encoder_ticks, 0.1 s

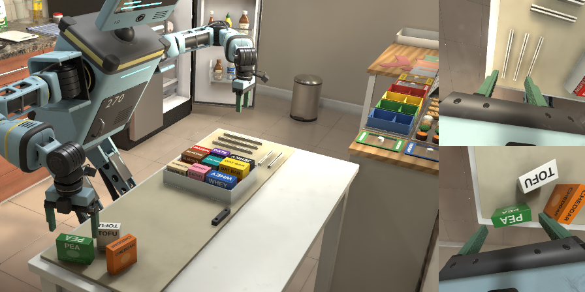R joints 127 91 -106 97 -91 83 78, 399 -582 111, 0 1 -100, 95 30 0, 108. L joints 139 70 -110 119 -85 85 -133, 434 351 168, 0 0 -100, -1 -100 0, 56. Torso joints 381. Base. Camera 1203 -1352 876, -41 81 -43, 88 47 5
3498,3084,846,3150,1018,2991,2941,108,3625,2847,792,3398,1081,3018,530,56,381,0,0,2048

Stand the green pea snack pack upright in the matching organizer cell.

3474,3080,834,3155,1005,2955,2952,108,3625,2847,792,3399,1081,3018,530,56,381,0,0,2048
